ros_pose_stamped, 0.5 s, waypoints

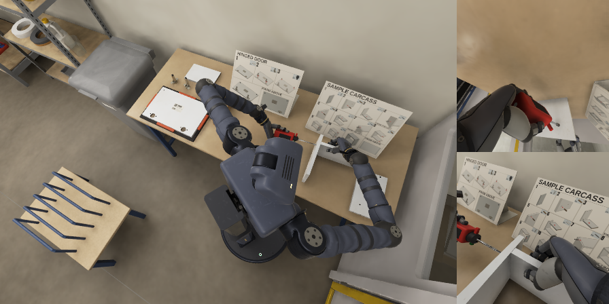R 512 62 113, -23 35 -91, 73 68 8, 9, tips 17 32 124, 22 57 126, 2 54 125, -12 52 122, -28 53 110. L 373 253 99, 60 -80 -1, 36 26 90, 34, tips 19 -23 124, 18 -74 125, 3 -72 125, -13 -61 120, -27 -67 109. Base. Camera -95 -177 1282, 11 40 -91, 86 -50 -11
right_pose: {position: {x: 0.5121, y: 0.0622, z: 0.1134}, orientation: {x: -0.384, y: -0.898, z: -0.120, w: 0.180}}
right_gripper: {position: 0.0088}
right_thumb: {thumb_x: 0.0169, thumb_y: 0.0318, thumb_z: 0.1240}
right_index: {index_x: 0.0216, index_y: 0.0567, index_z: 0.1258}
right_middle: {middle_x: 0.0023, middle_y: 0.0544, middle_z: 0.1247}
right_ring: {ring_x: -0.0118, ring_y: 0.0522, ring_z: 0.1219}
right_little: {little_x: -0.0280, little_y: 0.0529, little_z: 0.1096}
left_pose: {position: {x: 0.3734, y: 0.2533, z: 0.0986}, orientation: {x: 0.606, y: 0.371, z: 0.065, w: 0.701}}
left_gripper: {position: 0.0345}
left_thumb: {thumb_x: 0.0189, thumb_y: -0.0232, thumb_z: 0.1241}
left_index: {index_x: 0.0182, index_y: -0.0737, index_z: 0.1250}
left_middle: {middle_x: 0.0029, middle_y: -0.0716, middle_z: 0.1250}
left_ring: {ring_x: -0.0126, ring_y: -0.0608, ring_z: 0.1201}
left_little: {little_x: -0.0275, little_y: -0.0674, little_z: 0.1091}
base: {forward: 0.0000, left: 0.0000, turn_left: 0.000}

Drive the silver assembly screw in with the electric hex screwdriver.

right_pose: {position: {x: 0.5129, y: 0.0650, z: 0.0993}, orientation: {x: -0.386, y: -0.897, z: -0.113, w: 0.183}}
right_gripper: {position: 0.0000}
right_thumb: {thumb_x: 0.0216, thumb_y: 0.0784, thumb_z: 0.0963}
right_index: {index_x: 0.0190, index_y: 0.0296, index_z: 0.1120}
right_middle: {middle_x: 0.0048, middle_y: 0.0429, middle_z: 0.1184}
right_ring: {ring_x: -0.0114, ring_y: 0.0454, ring_z: 0.1186}
right_little: {little_x: -0.0279, little_y: 0.0528, little_z: 0.1096}
left_pose: {position: {x: 0.3775, y: 0.2515, z: 0.0982}, orientation: {x: 0.611, y: 0.364, z: 0.070, w: 0.700}}
left_gripper: {position: 0.0197}
left_thumb: {thumb_x: 0.0122, thumb_y: -0.0677, thumb_z: 0.1037}
left_index: {index_x: 0.0201, index_y: -0.0408, index_z: 0.1126}
left_middle: {middle_x: 0.0045, middle_y: -0.0536, middle_z: 0.1188}
left_ring: {ring_x: -0.0124, ring_y: -0.0647, ring_z: 0.1212}
left_little: {little_x: -0.0274, little_y: -0.0673, little_z: 0.1091}
